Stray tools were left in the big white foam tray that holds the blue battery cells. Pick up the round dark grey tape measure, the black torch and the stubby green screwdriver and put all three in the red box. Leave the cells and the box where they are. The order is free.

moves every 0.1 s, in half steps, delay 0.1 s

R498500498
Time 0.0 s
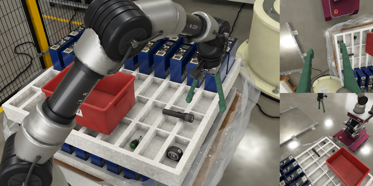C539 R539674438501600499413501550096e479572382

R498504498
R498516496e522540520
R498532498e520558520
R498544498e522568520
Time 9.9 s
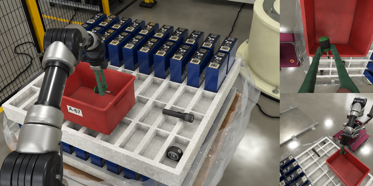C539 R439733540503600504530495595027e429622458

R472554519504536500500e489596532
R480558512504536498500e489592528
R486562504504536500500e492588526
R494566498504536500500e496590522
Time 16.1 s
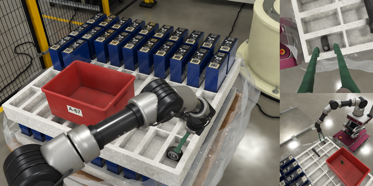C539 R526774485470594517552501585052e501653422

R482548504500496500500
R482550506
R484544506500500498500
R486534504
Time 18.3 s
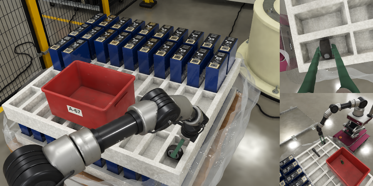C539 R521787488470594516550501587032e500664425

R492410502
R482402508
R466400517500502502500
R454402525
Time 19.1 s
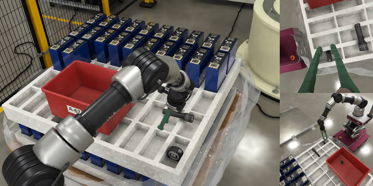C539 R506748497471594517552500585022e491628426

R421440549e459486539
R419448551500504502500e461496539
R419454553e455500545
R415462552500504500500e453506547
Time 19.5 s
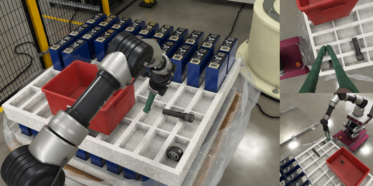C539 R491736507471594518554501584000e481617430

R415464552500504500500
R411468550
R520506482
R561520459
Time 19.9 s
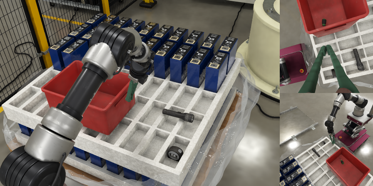C539 R472729519471594518556501583000e469612437

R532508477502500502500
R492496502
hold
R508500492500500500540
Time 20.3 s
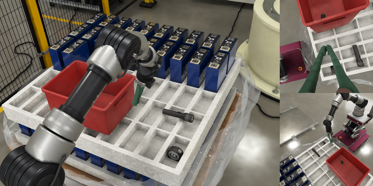C539 R479731514471594518556501583000e473614435

R512500486500500500540
R530504477500500500540
R551508467500500500536
R561514461500498500500
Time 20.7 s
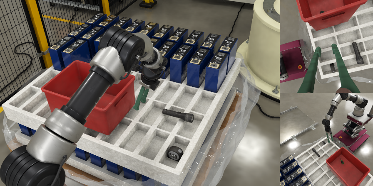C539 R484732511471594518556501583046e475614433

R569524455
R571532451500498500500
R575534449500496500500e554566485
R575534449e554572485
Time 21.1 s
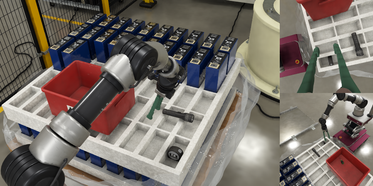C539 R500738502471594517554501584052e484619428

R573538451e544574491
R569546451500498500500
R569554455
R563566457502498500500
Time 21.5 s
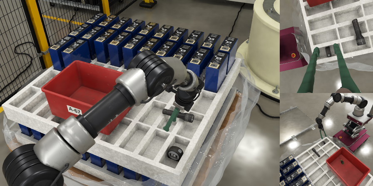C539 R517748491470594517553502585052e494629422

R555574461502496500500
R541576469
R520572478
R504562488500500498500
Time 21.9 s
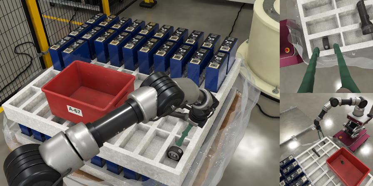C539 R528765484469594517551502586052e502645420

R496544496
R492528500
R494510500
hold
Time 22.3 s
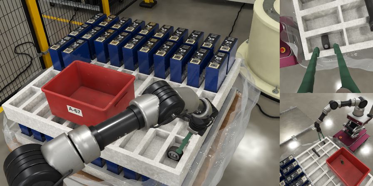C539 R528774484469594516551502586052e502654420

R496498498
hold
hold
R492510502
R486526506500498500500
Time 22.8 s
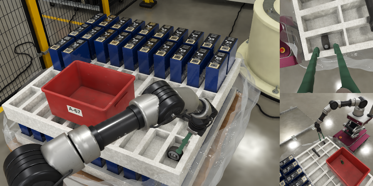C539 R527774484470594516551501586052e502654421

R478544508
R478552508
R478552506
R482542506
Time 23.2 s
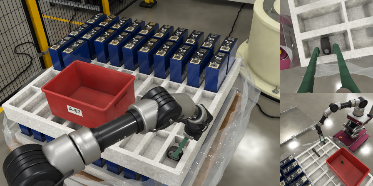C539 R524783486469594516550502586052e501662423

R486532504
R492522502
R494512500
hold
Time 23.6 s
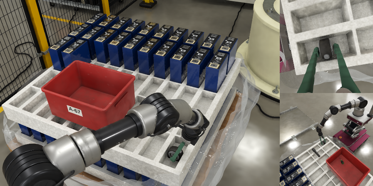C539 R521792488469594516550502586052e499669425

hold
hold
R498496496502500500460
R498496496502500500460
R496496498500500500460
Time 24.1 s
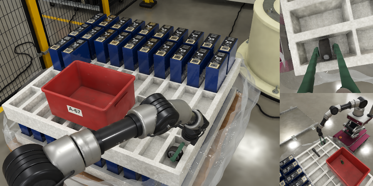C539 R521792488469594516550501586044e499670425

R496498498500500500490
R496498498500500500490
R498498496500500500490
hold
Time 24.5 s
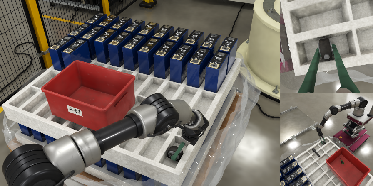C539 R521792488469594516550501587031e499670425

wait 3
R498480498
R498462498
R498446498
R498438496
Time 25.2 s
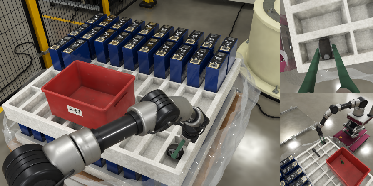C539 R521787488470594516550501586031e499666425

R496420498500500500500
R490406502e496454502
R478402512500502500500
R464402523
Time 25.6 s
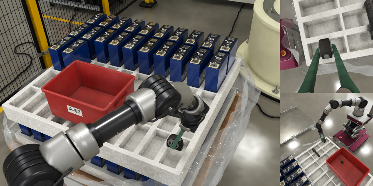C539 R520770488470594517551501586031e500650423

R449404533500502502500
R439412539
R433422543500502502500
R427430545500504500500
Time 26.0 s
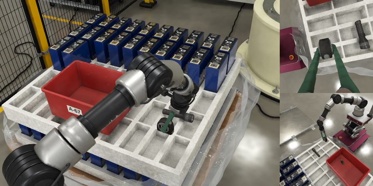C539 R510753495470594517552501585031e494632425

R421438547500504500500
R417444550500504502500
R415450554500504502500
R413454554
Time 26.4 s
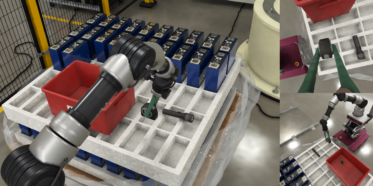C539 R494739506471594518555501584031e482620430

R411458554502502500500e455506543
R409460556502504500500e453510545
R411468554500504500500e451518549
R409476554500504500500
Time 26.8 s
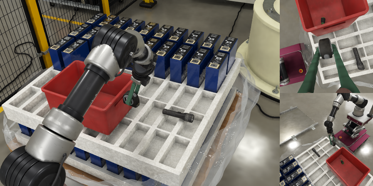C539 R472730520471594519557501582031e470614437

R407484554502504500500
R407488556502504500500
R409496556
R409502556502504500500
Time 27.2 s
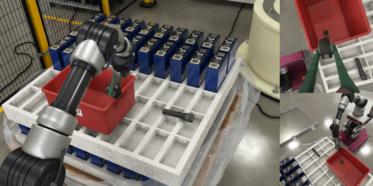C539 R451727533472594519559501581031e457614445

R409512554502504500500
R411524552502504500500
R415538546502504500500
R419550545502504500500
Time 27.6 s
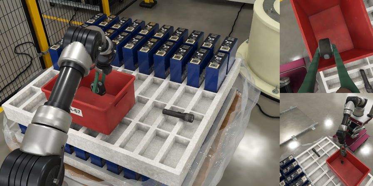C539 R432732545472594520561501579031e444621454

R427564539502504500500
R441576533502504500500
R456586525502504500500
R470594515502504500500
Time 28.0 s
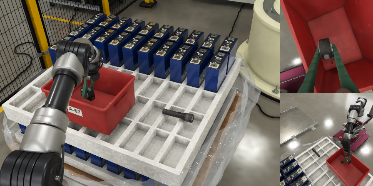C539 R417748554473594520563502577031e433636462

R482596506
R490596500
R496578496
R500554494
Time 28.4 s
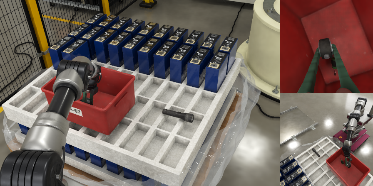C539 R413767556473594521564502577031e429657466

R502534494
R502522494
R500510492
hold
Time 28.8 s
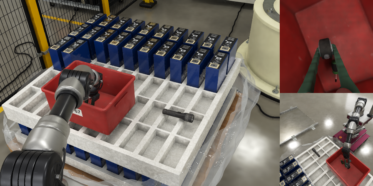C539 R413778556473594521564501576031e428667466

hold
hold
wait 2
R500496494
hold
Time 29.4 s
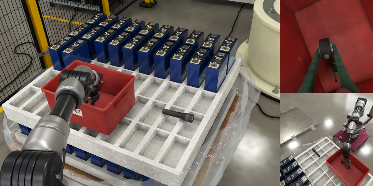C539 R413778556473594521564501576031e428667466

R500494494500500500500
hold
hold
R498496492500500500521
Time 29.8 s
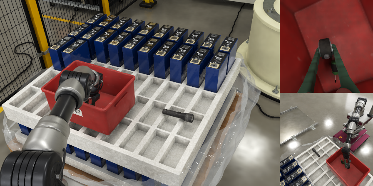C539 R413778557473594521564501576031e428668466

hold
hold
hold
R498494492
R498480492
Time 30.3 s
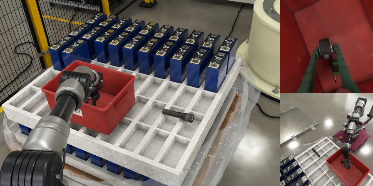C539 R413778557473594521564501577052e428668466

R498460492
R500436494
R502418494
R508402490e518454494
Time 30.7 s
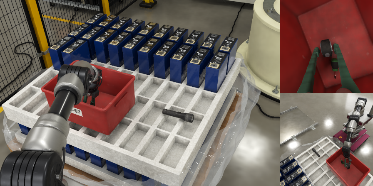C539 R413772556473594521564501576052e429660466

R516394488500500500500e524448490
R526396484502500498500e522444486
R534402479506498496500
R549416471510496492500
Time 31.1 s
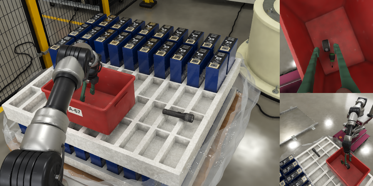C539 R417748555474594523565499576052e433638463

R565424465514496488500
R577442459516496488500
R589456458516496488500
R597472454516494488500
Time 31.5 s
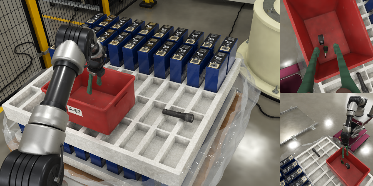C539 R431733548480592533562486577052e440617454

R597484454516494488500
R597494456516496488500
R597500458516496488500
R597508456516496488500
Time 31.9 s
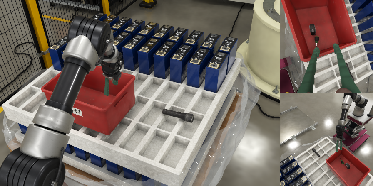C539 R452729539487589544557470576052e454608443

R595514456518496488500
R595522460518496486500
R597528462518496486500
R593532464518494488500
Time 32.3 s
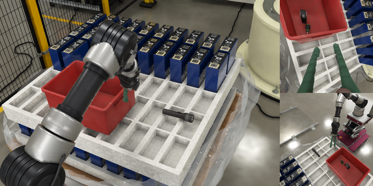C539 R474732530494583555551455573052e473610432

R593536466518494488500
R593542468518496488500
R591544472518496488500e583602452
R588546478518496488500
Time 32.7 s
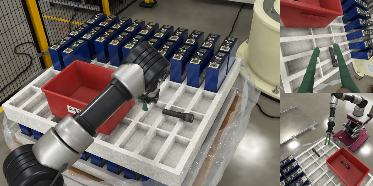C539 R492739523499576564544443569052e494624419

R586550486518496488500
R584560496518496488500
R578564507518496488500
R562564519514498492500
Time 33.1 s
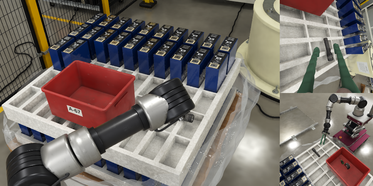C539 R512751520503567574537431562052e509646406

R542558527508500496500
R523542528
R508524524502500498500
R498508514
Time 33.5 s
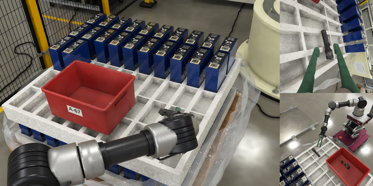C539 R525766525504561579533424557052e511671403

hold
hold
hold
hold
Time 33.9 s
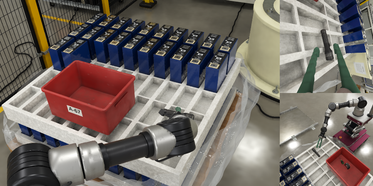C539 R526767527505561579532424556052e511673404

hold
R496494500
hold
R496496500
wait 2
